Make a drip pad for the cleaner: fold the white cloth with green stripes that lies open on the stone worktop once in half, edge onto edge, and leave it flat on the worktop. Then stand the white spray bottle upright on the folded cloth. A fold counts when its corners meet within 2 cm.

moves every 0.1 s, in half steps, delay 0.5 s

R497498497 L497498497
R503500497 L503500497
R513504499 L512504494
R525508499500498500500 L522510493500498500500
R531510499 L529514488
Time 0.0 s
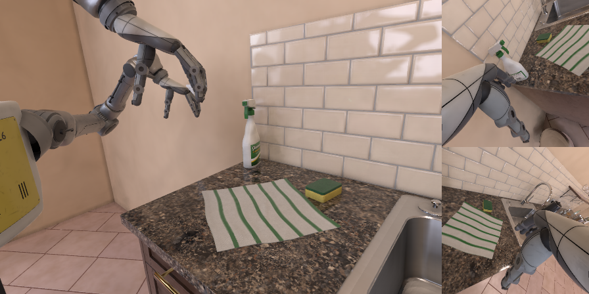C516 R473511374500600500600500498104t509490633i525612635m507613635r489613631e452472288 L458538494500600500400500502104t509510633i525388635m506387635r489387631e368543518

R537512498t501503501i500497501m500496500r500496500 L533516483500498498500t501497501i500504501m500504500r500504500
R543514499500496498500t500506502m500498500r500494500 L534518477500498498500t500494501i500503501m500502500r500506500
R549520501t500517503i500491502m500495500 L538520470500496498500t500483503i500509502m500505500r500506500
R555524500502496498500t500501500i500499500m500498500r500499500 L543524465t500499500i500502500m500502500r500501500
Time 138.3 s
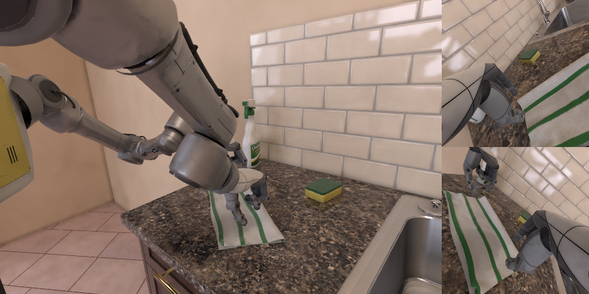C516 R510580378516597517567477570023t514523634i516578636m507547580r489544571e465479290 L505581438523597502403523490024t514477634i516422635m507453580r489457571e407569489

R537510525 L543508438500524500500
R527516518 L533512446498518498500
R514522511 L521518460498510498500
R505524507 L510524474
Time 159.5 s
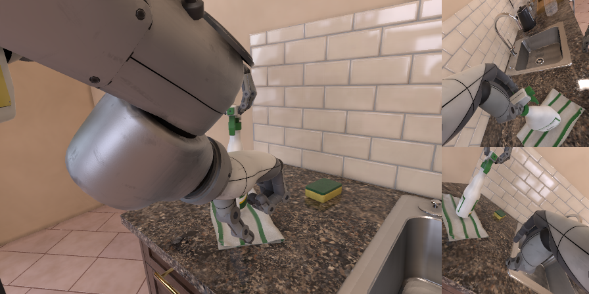C516 R508553329523594524565466568023t514523634i516578636m507547580r489544571e444464239 L505523402500600499403500522018t516464633i524430635m506429634r489429632e441504482

Lt501468485
Lt501468485
Lt501468485
L495492503t501468485
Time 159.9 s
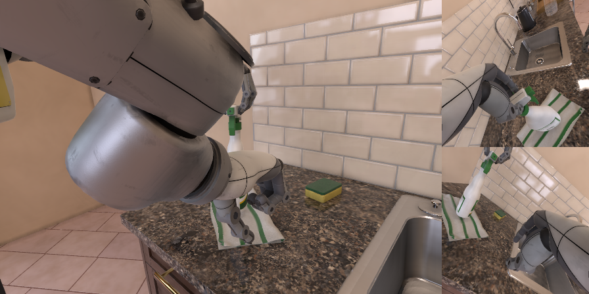C516 R508553329523594524565466568023t514523634i516578636m507547580r489544571e444464239 L505523402500600499403500522018t516464633i524430635m506429634r489429632e441504482

L492494506t501468485
L492498508t501468485e496496507
L492500510t501468485e494496507
L493502511t501468485e495500505
L494502507t501468485e495502503
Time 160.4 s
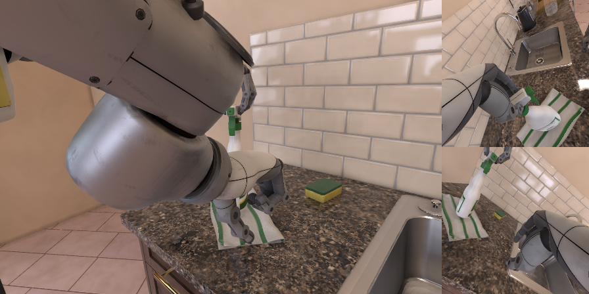C516 R508553329523594524565466568023t514523634i516578636m507547580r489544571e444464239 L505523402500600499403500522018t516464633i524430635m506429634r489429632e441504482

L495502505t501468485e498502502
L495500503t501468485e498500502
L496502501t501468485e500502500
L496500499t501468485
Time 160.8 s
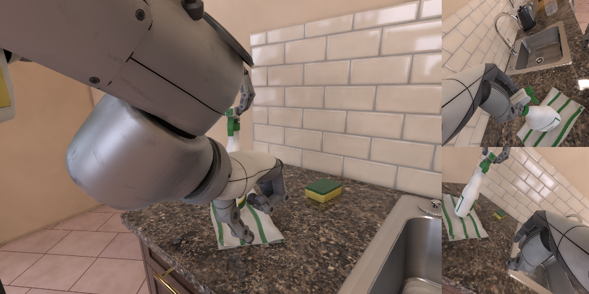C516 R508553329523594524565466568023t514523634i516578636m507547580r489544571e444464239 L504524404500600499403500523018t516464633i524430635m506429634r489429632e439504484

L496498499t501468485
L496496499t501468485
L496498499t501468485
L498498500t501468485
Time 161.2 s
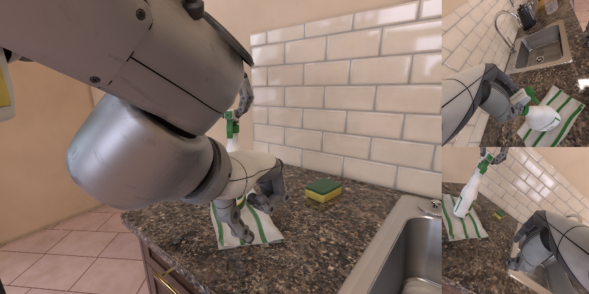C516 R508553329523594524565466568023t514523634i516578636m507547580r489544571e444464239 L503526405500600499403500523018t516464633i524430635m506429634r489429632e438505485

Lt501468485
L496496501t500468485
Lt500468485
L496496499t500468485
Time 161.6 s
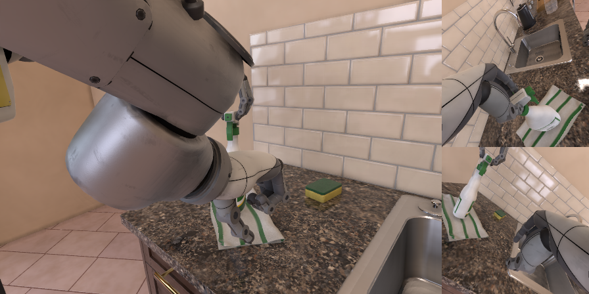C516 R508553329523594524565466568023t514523634i516578636m507547580r489544571e444464239 L503527405500600499403500523018t516464633i524430635m506429634r489429632e437505485

L496496499t500468485
L496498499t500468485
L498498500t500468485
L498498500t500468485
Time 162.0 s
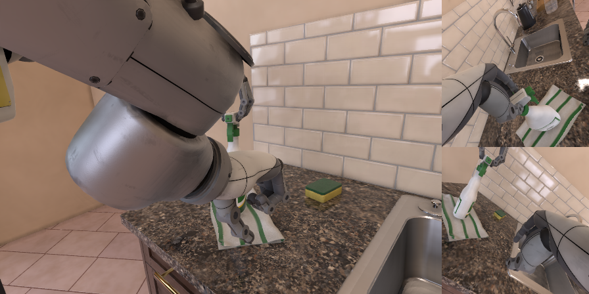C516 R508553329523594524565466568023t514523634i516578636m507547580r489544571e444464239 L503528405500600499403500523018t516464633i524430635m506429634r489429632e437506485

Lt500468485
Lt500468485
Lt500468485
Lt500468485
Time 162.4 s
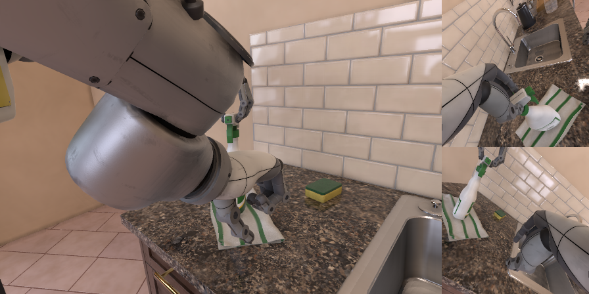C516 R508553329523594524565466568023t514523634i516578636m507547580r489544571e444464239 L503529405500600499403500522018t516464633i524430635m506429634r489429632e437506485

Lt500468485
L497494497502500498500t500468485
L497496495t500468485
L495496493504500501500t500468485
L495496493504500501500t500468485
L498496491504500499500t500468485
L498498491504500499500t500468485
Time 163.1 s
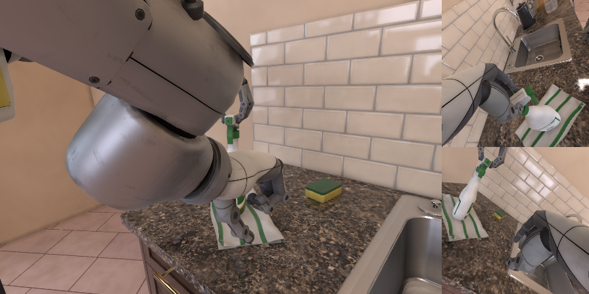C516 R508553329523594524565466568023t514523634i516578636m507547580r489544571e444464239 L503529405500600500403500522018t516464633i524430635m506430634r489429632e437507485

L496498491504500499500t500468485
L496498491504500501500t500468485
L496498491504500501500t500468485
L497498493t500468485
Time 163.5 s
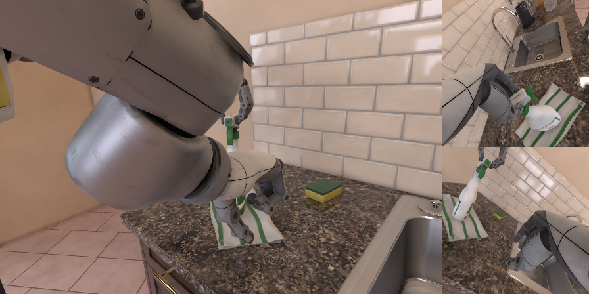C516 R508553329524594524565466568023t514523634i516578636m507547580r489544571e444464239 L503530404500600502403500522018t516464633i524430635m506430634r489429632e438507484

L497498497502500498500t500468485
Lt500468485
Lt500468485
Lt500468485
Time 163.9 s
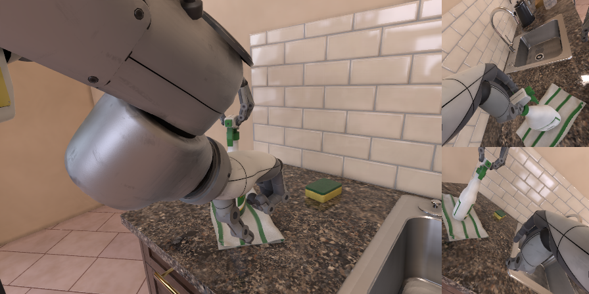C516 R508553329524594524565466568023t514523634i516578636m507547580r489544571e444464239 L503530402500600505403499522018t516464633i524430635m506430634r489429632e440507481

Lt500468485
Lt500468485
Lt500468485
Lt500468485
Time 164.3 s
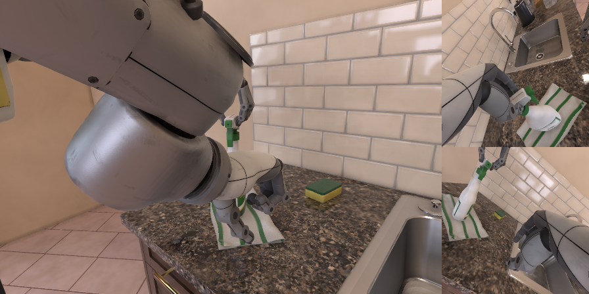C516 R508553329524594524565466568023t514523634i516578636m507547580r489544571e444464239 L503530402501600506403500522018t516464633i524430635m506430634r489429632e441507480

L498494500t500468485
Lt500468485
Lt500468485r500504499
Lt500468485
Lt499468485
Lt499468485
Lt499468485
Lt499468485
Lt499468485
Lt498474489i499516494m499509496r500503500
Lt497480492i499513496m499507497r500502500
L496498499t498490497i500506499m500504499r500501500
Lt500499500i499500500m501500500r500500499
Lt500500499i500499500m501499500r500499500
L498498502t500500499m500499500r500499500
Li500499500m500499500r500498500
Lt500501500i500498500m500498500r500498500
Lt499505501i500495500m500495500r500495500
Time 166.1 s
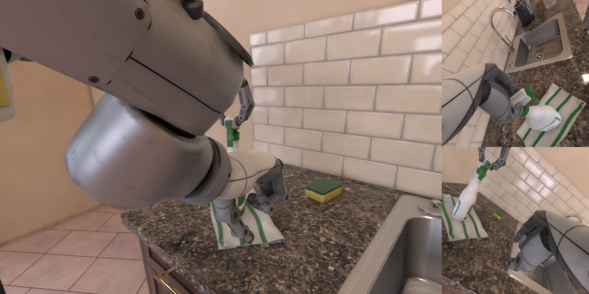C516 R508553329524594524565466568023t514523634i516578636m507547580r489544571e444464239 L503530401501600506403499522019t516465633i525430635m506429634r489429632e441507480

Lt499508501
Lr500497499
Li500500501m500500501
Lt499504500i500497500m500497500r500496500
